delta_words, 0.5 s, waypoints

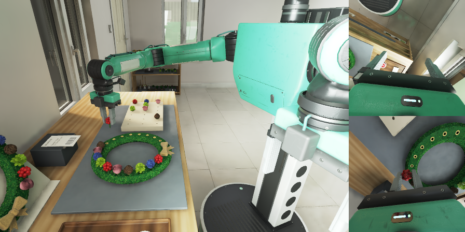R -266 365 721, 0 100 0, 92 0 -39, 28. L 193 232 225, 0 100 0, 35 0 -94, 110. Base. Camera 485, 0 43 90, 100 -1 0

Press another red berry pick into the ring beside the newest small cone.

R left 6 down 26 near 46 ccw 1 close 28 L away 1 B500500501
